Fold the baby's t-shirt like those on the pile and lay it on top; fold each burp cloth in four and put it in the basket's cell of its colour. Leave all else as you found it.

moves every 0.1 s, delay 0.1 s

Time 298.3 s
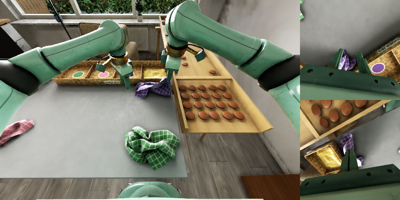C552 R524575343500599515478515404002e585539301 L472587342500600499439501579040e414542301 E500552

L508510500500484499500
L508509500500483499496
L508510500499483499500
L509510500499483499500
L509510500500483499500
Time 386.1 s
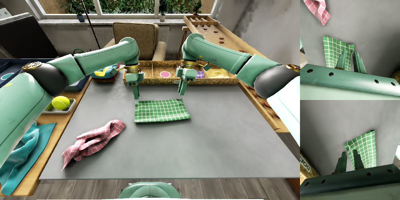C551 R542598339491591459505459409020e587545300 L485598333509591459503541591020e430546304 E500552

hold
R502496500502501500505 L501494500502496501504
R505492502503501500500 L503489501504493503500
R508487503505501500500 L505483501505490504500
R509485503506500500504 L507480500506488505503
R511485503507500500500 L508480501507486506500
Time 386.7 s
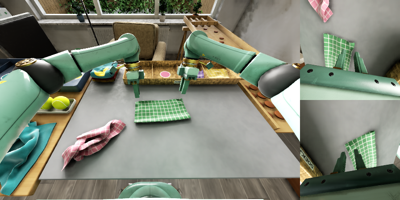C552 R544595340491592463504463407025e590544299 L486595333509593464494537593024e428542304 E500552

R511486502507501500503 L509482501507486506500
R512486502507501500500 L510486501507486505500
R512488502507501500504 L511490501507486505504
R512489501507500500500 L512494500505486505500
R513491501506500500500 L513498499503485504500
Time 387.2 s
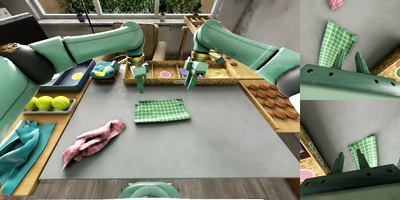C552 R550588341490596475502475403036e598541296 L491587334507597478467523592031e429534304 E500552

R515492499505501501500 L515499498503484503500
R516492498504501501505 L516499497502484503504
R517492496503500501500 L518499496502484503500
R517493494503500501500 L519499496502484503500
R517494493503501501500 L520500495502484503500
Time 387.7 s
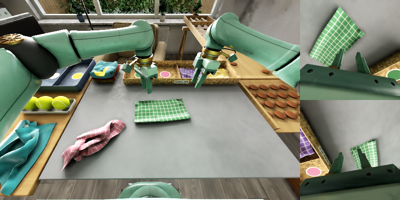C551 R558584341489598484502484401041e606539291 L499586333506599484441516579035e434530305 E500552

R516495492503501501505 L522499494502484502503
R515495491502500501500 L522499494502484502500
R516495490502500501500 L522499494502484503500
R516495490502500501500 L523499493502484503500
R515496489502501501504 L524499492502484503504
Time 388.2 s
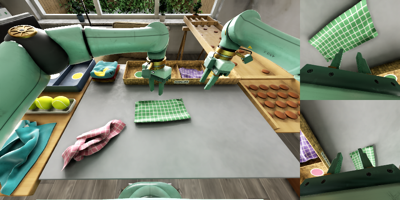C552 R566581337487599489501489401046e615539284 L510586331504599489420510559038e444526305 E500552

R514496488502501501500 L524499492502484502500
R514496488502500501500 L523499492503484503500
R515496488502500501500 L523499492503484503500
R515497488502500501503 L523500492502484503503
R514498488502500501500 L523502492502484502500
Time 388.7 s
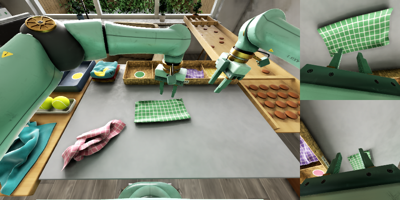C551 R574579331485599494501494400050e622539276 L523586327501600494406503534042e456523303 E500552

R514498487502500501500 L522504493502484502500
R514498487502500501500 L522507493503484502500e524507494
R514498487502500501504 L523510492503484502500e524513494
R514499487502500501500 L524514491502484502500e525519493
R513500487502501501500 L524515491502485502503e526522492
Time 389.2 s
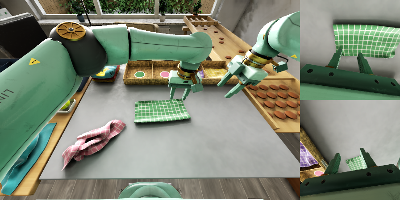C551 R581579325483599498501498400057e629540266 L535590323498600498400498504045e469525299 E500552

R510500490 L520513493502488502500e522522492
R507499493 L513508495502492501500e514517495
R503499496500500500500 L506504497501495500500
hold
hold
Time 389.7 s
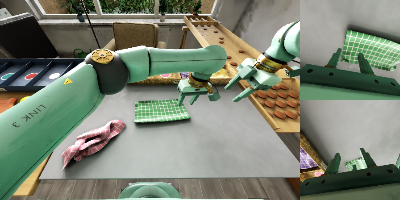C552 R586579320482598500500500400057e632539259 L544595320495600499401495485048e478534296 E500552

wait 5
R499498500
hold
hold
hold
L500504500501501500500
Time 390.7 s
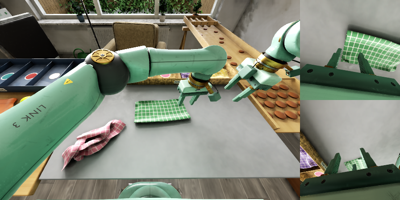C551 R586578321482598500500500400057e632539259 L544595320495600499401495485048e478534296 E500552

L500509500
L500515500501500500500
L500518500502500499503
L500519500502501499500
L500519500502501499496
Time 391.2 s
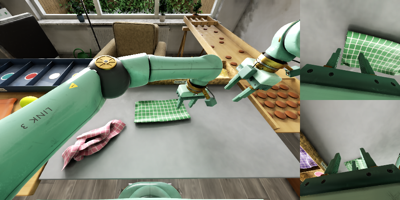C551 R586578321482598500500500400057e632539259 L544602320496600502401496486051e478537296 E500552

L500515500
L500511500502500500494
L499505500
L499502499500500500495
L498502499
